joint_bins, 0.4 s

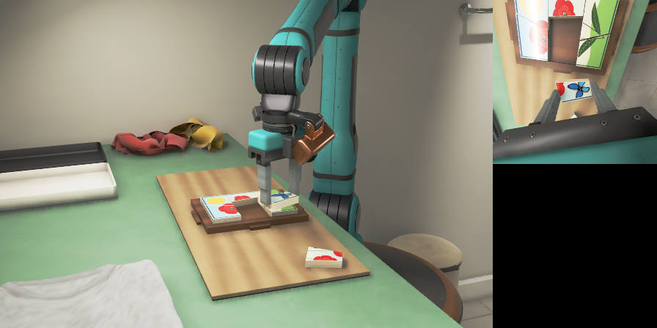R joints -76 -8 116 0 71 -57, 184 485 82, 0 1 -100, -73 -68 0, 57. Camera 146 1482 459, 9 -95 -31, -100 -10 -1

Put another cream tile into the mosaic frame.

145 124 137 127 123 156 120
